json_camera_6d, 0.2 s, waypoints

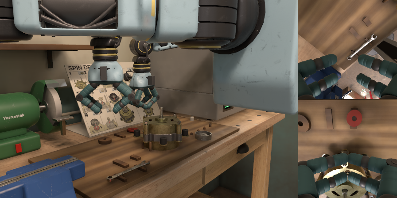R -21 39 924, 2 98 18, 67 -15 73, 0, tips 19 -6 109, 19 7 109, -19 8 110, -19 -8 110. L -103 39 660, 1 98 18, 100 -1 4, 29, tips 18 23 109, 19 -23 109, -19 -23 109, -19 23 109. Base. Camera 318, 0 -98 -18
{"right": {"position": [-0.021, 0.039, 0.924], "rotation": [-0.740, -0.105, 0.665, 0.673, -0.147, 0.725], "gripper": 0.000, "thumb": [0.019, -0.006, 0.109], "index": [0.019, 0.007, 0.109], "middle": [-0.019, 0.008, 0.110], "ring": [-0.019, -0.008, 0.110]}, "left": {"position": [-0.103, 0.039, 0.660], "rotation": [-0.038, -0.179, 0.983, 0.999, -0.014, 0.036], "gripper": 0.029, "thumb": [0.018, 0.023, 0.109], "index": [0.019, -0.023, 0.109], "middle": [-0.019, -0.023, 0.109], "ring": [-0.019, 0.023, 0.109]}, "base": [0.000, 0.000, 0.000]}

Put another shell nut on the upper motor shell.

{"right": {"position": [-0.028, 0.051, 0.924], "rotation": [-0.739, -0.113, 0.664, 0.673, -0.141, 0.726], "gripper": 0.000, "thumb": [0.019, -0.005, 0.109], "index": [0.019, 0.005, 0.108], "middle": [-0.019, 0.005, 0.108], "ring": [-0.019, -0.004, 0.108]}, "left": {"position": [-0.103, 0.039, 0.660], "rotation": [-0.038, -0.180, 0.983, 0.999, -0.015, 0.035], "gripper": 0.029, "thumb": [0.018, 0.022, 0.109], "index": [0.019, -0.023, 0.109], "middle": [-0.019, -0.023, 0.109], "ring": [-0.019, 0.022, 0.109]}, "base": [0.000, 0.000, 0.000]}
